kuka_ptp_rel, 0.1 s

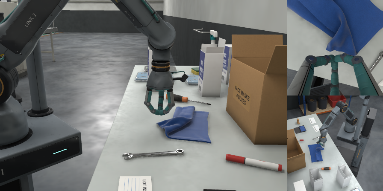R joints -63 33 103 -13 51 101, 283 437 57, 0 0 -100, 62 -79 0, 0, tips 0 -8 140, 6 2 139, -6 2 139. Torso joints 537. Camera 850 -160 380, -70 65 -30, 68 74 0

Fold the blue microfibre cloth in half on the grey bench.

PTP_REL {A1 -0.70, A2 0.25, A3 -2.64, A4 -0.83, A5 2.80, A6 -2.46}
GRIP(23.1)
